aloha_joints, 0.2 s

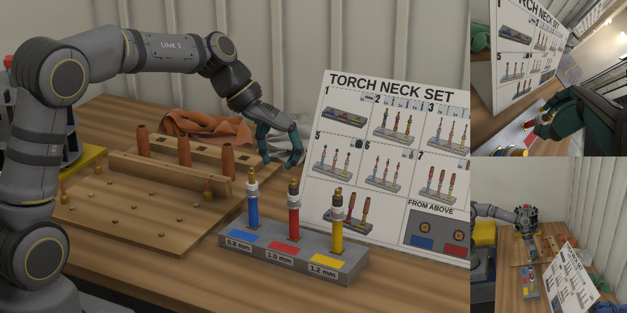R joints 15 12 -1 95 -38 61 80, 470 -207 171, -1 0 -100, 17 -98 0, 29, tips 13 19 105, 18 60 105, 4 60 106. Torso joints 471. Base. Camera -610 -789 792, 76 47 -45, 51 -86 -5
[0.254, 0.217, -0.014, 1.658, -0.671, 1.073, 1.396, 0.36, 0.013, 0.019, 0.105, 0.018, 0.060, 0.105, 0.004, 0.060, 0.106, 0.471, 0.000, 0.000, 0.000]

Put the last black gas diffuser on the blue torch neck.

[0.120, 0.327, 0.044, 1.566, -0.704, 1.206, 1.535, 0.36, 0.013, 0.018, 0.105, 0.018, 0.060, 0.105, 0.004, 0.060, 0.106, 0.471, 0.000, 0.000, 0.000]
